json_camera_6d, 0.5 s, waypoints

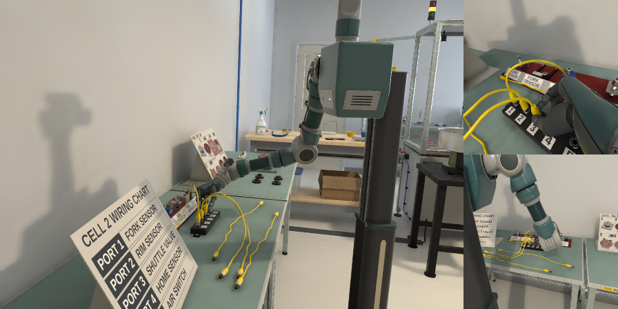R -101 208 1440, 2 80 -59, -99 -7 -14, 2, tips 15 36 123, 17 59 124, 7 46 63, -10 44 56, -22 42 51. Base. Camera 535, 3 -98 -18
{"arm": {"position": [-0.101, 0.208, 1.440], "rotation": [0.159, -0.590, -0.792, -0.987, -0.075, -0.143], "gripper": 0.002, "thumb": [0.015, 0.036, 0.123], "index": [0.017, 0.059, 0.124], "middle": [0.007, 0.046, 0.063], "ring": [-0.010, 0.044, 0.056], "little": [-0.022, 0.042, 0.051]}, "base": [0.000, 0.000, 0.000]}

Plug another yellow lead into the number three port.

{"arm": {"position": [-0.102, 0.209, 1.440], "rotation": [0.159, -0.589, -0.793, -0.987, -0.074, -0.142], "gripper": 0.000, "thumb": [0.020, 0.061, 0.112], "index": [0.021, 0.033, 0.112], "middle": [0.007, 0.045, 0.063], "ring": [-0.010, 0.044, 0.056], "little": [-0.022, 0.042, 0.051]}, "base": [-0.001, 0.000, 0.000]}
